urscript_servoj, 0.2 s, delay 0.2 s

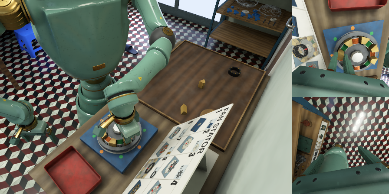R joints 70 71 -125 119 -155 54 -92, 250 -350 686, 0 0 -100, -49 -87 0, 108. L joints 83 -5 -76 56 107 -115 9, 542 -46 906, -1 0 -100, -100 -4 1, 18. Torso joints 305. Base. Camera 863 -155 1491, -57 33 -75, 48 88 1
servoj([1.2230, 1.2351, -2.1851, 2.0760, -2.7085, 0.9510, -1.6063]) # right
rq_move(5) # right
servoj([1.4451, -0.0865, -1.3300, 0.9859, 1.8710, -2.0071, 0.1614]) # left
rq_move(214) # left
set_torso([0.305])
set_base([0.000, 0.000, 0.0000])

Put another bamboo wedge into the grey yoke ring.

servoj([1.4299, -0.0927, -1.3326, 0.9713, 1.8458, -1.9859, 0.1423]) # left
rq_move(233) # left
set_base([0.000, 0.000, -0.0003])
